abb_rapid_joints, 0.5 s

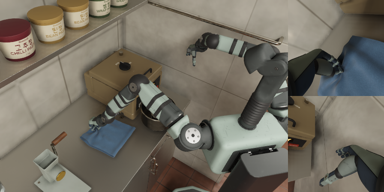R joints 143 -8 56 69 60 -27 -11, 561 35 365, 0 0 -100, 100 0 0, 81, tips 13 -10 103, 18 89 104, 3 90 105, -11 90 102. L joints 117 29 -34 93 -9 17 16, 436 587 19, 1 2 -100, -64 -77 -3, 1, tips 13 -30 106, 18 -45 106, 2 -43 106, -11 -39 102. Torso joints 773. Camera -389 519 1086, 69 -17 -71, -19 -98 5
T_ROB_R: MoveAbsJ [142.9,-7.8,55.7,69.2,60.4,-27.2,-10.6], vmax, fine, tool0;
T_ROB_R: g_MoveTo 80.6;
T_ROB_R: Set_thumb [12.5,-10.3,103.3];
T_ROB_R: Set_index [17.8,89.0,104.3];
T_ROB_R: Set_middle [3.3,89.6,105.3];
T_ROB_R: Set_ring [-10.6,89.9,102.2];
T_ROB_L: MoveAbsJ [116.9,29.4,-34.1,92.8,-8.7,16.5,16.4], vmax, fine, tool0;
T_ROB_L: g_MoveTo 1.4;
T_ROB_L: Set_thumb [12.5,-30.0,105.9];
T_ROB_L: Set_index [17.9,-44.9,106.1];
T_ROB_L: Set_middle [2.0,-43.0,106.1];
T_ROB_L: Set_ring [-11.0,-39.0,102.0];
Set_torso [772.9];

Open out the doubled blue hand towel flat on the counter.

T_ROB_R: MoveAbsJ [143.0,-7.7,55.7,69.4,60.4,-27.1,-10.5], vmax, fine, tool0;
T_ROB_L: MoveAbsJ [123.6,27.7,-38.1,97.0,-11.2,12.1,13.8], vmax, fine, tool0;
T_ROB_L: g_MoveTo 0.0;
T_ROB_L: Set_thumb [14.4,-54.0,97.1];
T_ROB_L: Set_index [16.6,-32.0,101.0];
T_ROB_L: Set_middle [3.3,-36.1,102.5];
T_ROB_L: Set_ring [-10.9,-38.4,101.7];
